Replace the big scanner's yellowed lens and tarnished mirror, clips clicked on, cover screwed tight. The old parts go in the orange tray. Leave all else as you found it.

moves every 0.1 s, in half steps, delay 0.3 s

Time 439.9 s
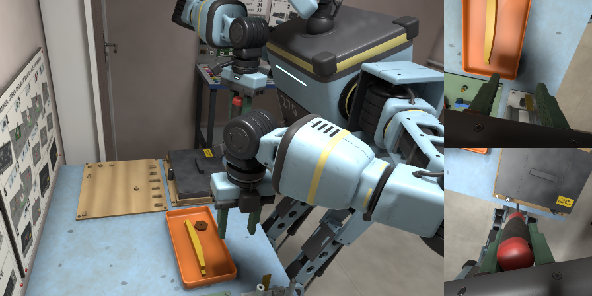C529 R521586449500600499422500562030e482530515 L520611373500600500596500527050e585558331

R491496526500388502500e490524522
R491498526500386502500e492524520
R493500524502386500500
R493500524502386500500
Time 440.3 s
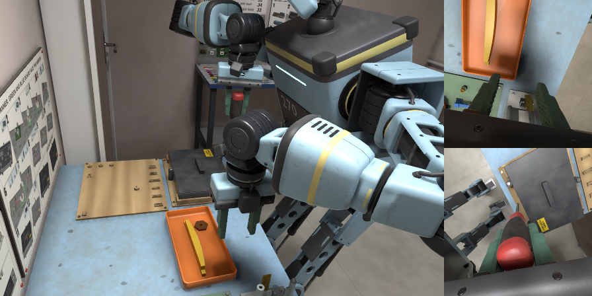C529 R519584455499600500401499484030e479536520 L520611373500600500596500527050e585558331

R495502524500388502500
R494502522500388502500
R494504520502388502500e495526513
R494504522502388502500e495524515
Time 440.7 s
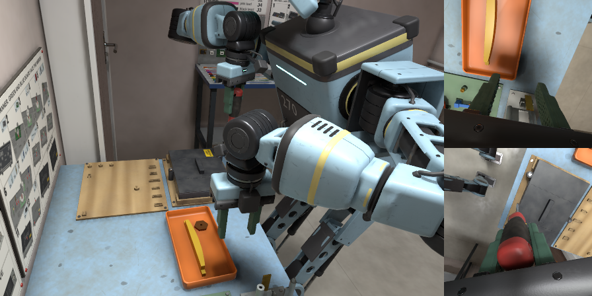C529 R517584460499600500447499415030e477542524 L520611373500600500596500527050e585557331

R496504521502388500500e497526513
R496506521502388500500e497530513
R496506519500388502500e499528513
R496506519500390502500e498512519
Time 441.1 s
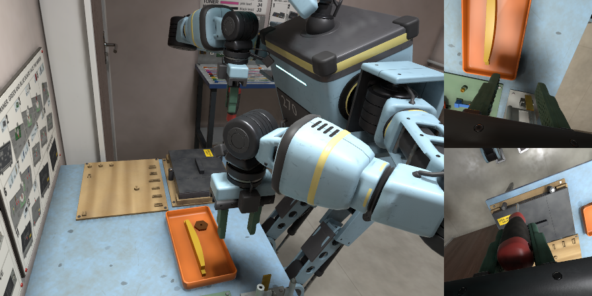C529 R516585465499600500527500404030e476548528 L520611373500600500596500527050e585557331

R496504519502394502500e499494523
R496506519502394500500e499502523
R497504515500408500500e501488524
R497504513500426500500e504466528
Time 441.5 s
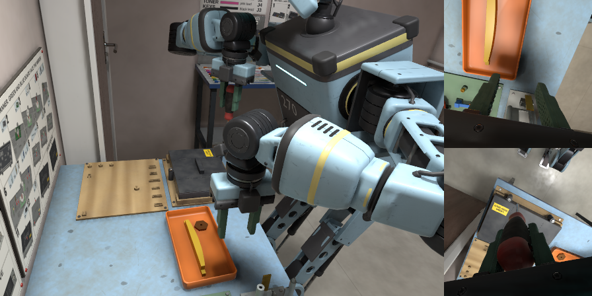C529 R515586469499600500589501454030e475553531 L520611373500600500596500527050e585557331

R498500509500454502500e504464520
Re502484508
R500500500500496500500
R500498498
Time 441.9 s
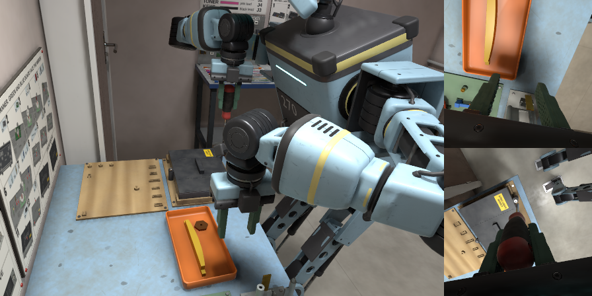C529 R515587472499600500599501514030e475550536 L520611373500600500596500527050e585557331

hold
R500498500
R500478500
R498452498498504500500 L500500502500498500500
R486454493493526495500 L493494516506480501500
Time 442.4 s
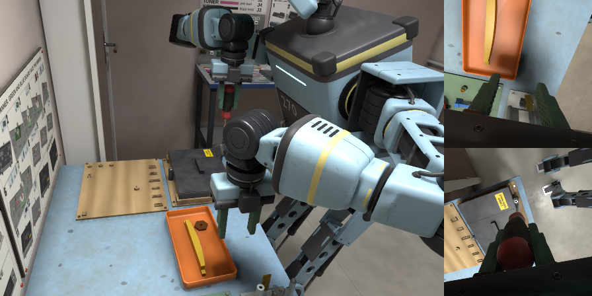C529 R515587472499600500598501518030e476548537 L520611373500600500596500527050e585558331

R468472486486554491500e504492536 L485488534513458501500
R455494483481568488500e504504548 L476482550518438500500
R453506479479572486500 L472476559524424499500
R455512479482572483500 L470474563526420497500
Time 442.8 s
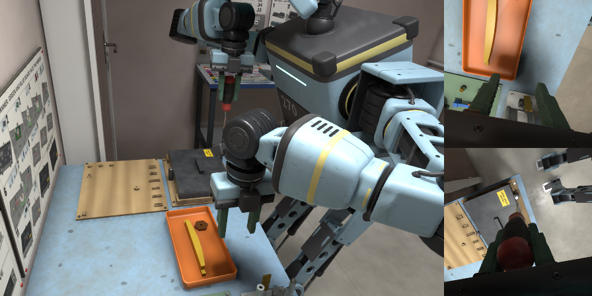C529 R514580472500600498599500511030e476544538 L520610374499600502595500533050e585558331

R455510479482572481500 L471474565527420492500
R455512481483572477500 L471474565530420489500e477494505
R455512481484570475500 L470474563532422485500
R455512481484570473500 L470472563531422481500
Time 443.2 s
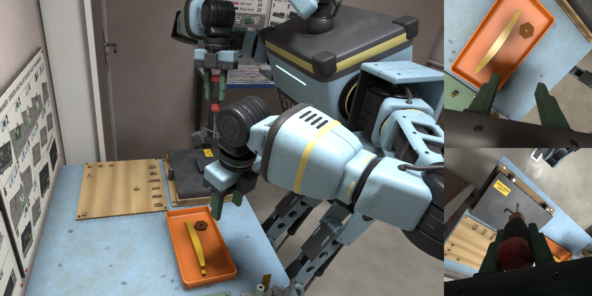C529 R504580467505598483591488460030e477547548 L514606386495598517566490575050e579557332

R455510479485568468500 L470474563532422477500
R455510481487566466500e506522529 L471472565533424475500
R457510480486564464500 L471472565535426472500
R462506484489554470500 L472472563534428468500e473494510
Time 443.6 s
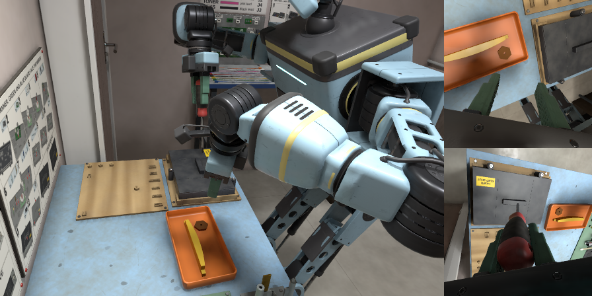C529 R494583463509594467555468423030e478553555 L508600400491593534513467594050e573557333

R471504488493542475500 L472470563536430466500e473492510
R482504494495524485500 L470470562537434462500e470494512
R493504497 L472474561538436459500
L470470563538438457500
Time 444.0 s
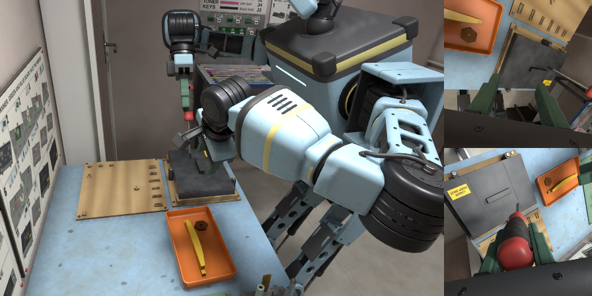C529 R485585459514588454505453412030e479558559 L502594414486585550455449574050e567557335

R502500500500500500500 L472472563539438453500
L472470561541442451500
L472470561541446451500
L475474554535456454500
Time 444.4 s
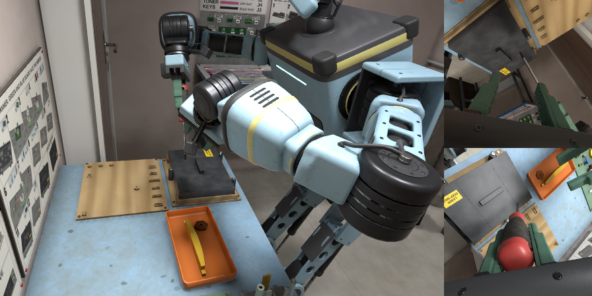C529 R483586458515586450492451413030e480559560 L496588428482574565415455527050e560556338

L480480541529466461500
L488488523518480478500
L498496509507492492500
hold
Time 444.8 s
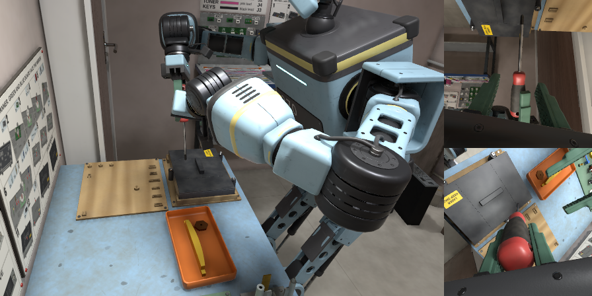C529 R483586458515586450492451413030e480559560 L490582441479561576402488482050e553556342

hold
L492508522500502502500
L485518546499502504500
L485526554
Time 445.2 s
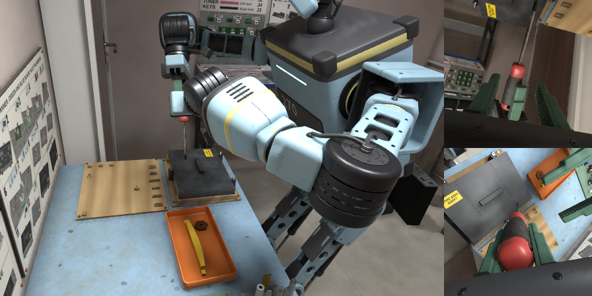C529 R483586458515586450492451413030e480559560 L489580444478557579404500473050e552556343

L488526548
L490526539
L492522532e474498522
L494514520
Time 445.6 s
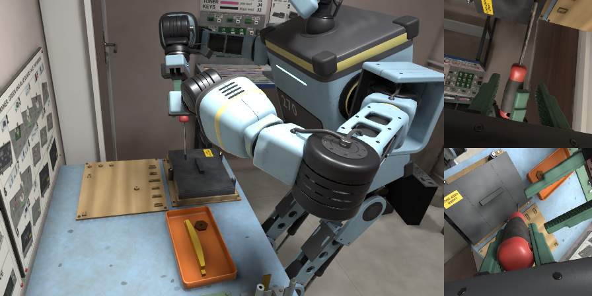C529 R483586458515586450492451413030e480559560 L486583452478557579404498474050e546557347

hold
hold
hold
L502500500500500500460
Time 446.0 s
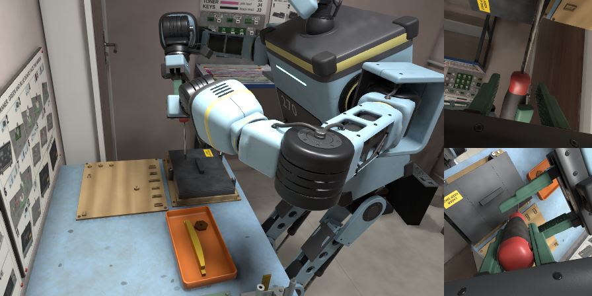C529 R483586458515586450492451413030e479559560 L484588459478557579404498474050e541557351

L500500500500500500460
L500500500500500500460
L500500500500500500469
hold
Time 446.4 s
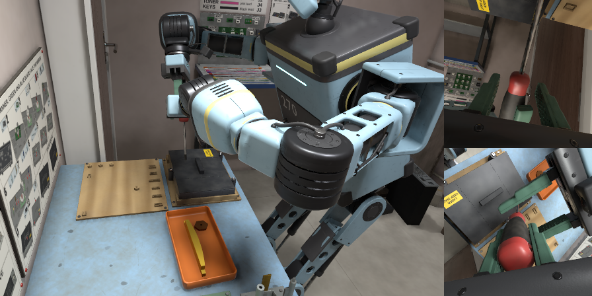C529 R483586458515586450492451413030e479559560 L484588458477557579404498474045e541557351

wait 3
R500500500500500500515
R500500500500500500514
hold
hold
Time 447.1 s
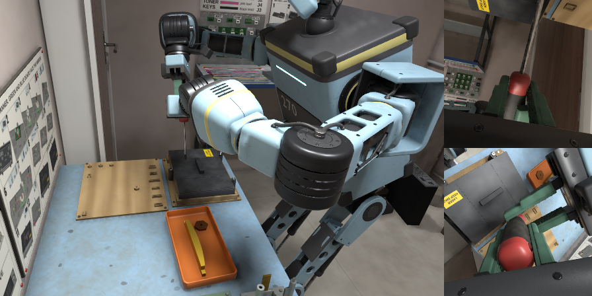C529 R483586458514586450492451413030e479559560 L484588458477557579404498474026e541557351

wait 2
R500500500498496502500
R502500500499490506500
R502500502498484509500
R504498501497480513500
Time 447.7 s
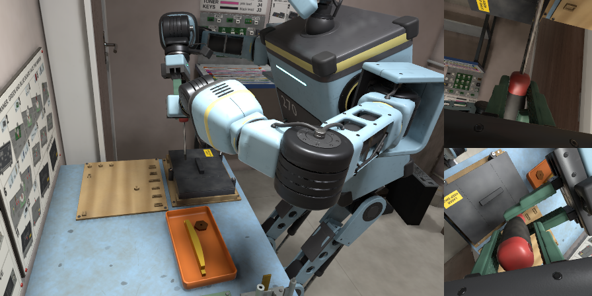C529 R483586458514585450492451413044e479559560 L484588458477557579404498474026e541557351

R504500501495478513500
R504500499495476515500
R502500500497478513500
R502498500498482509500
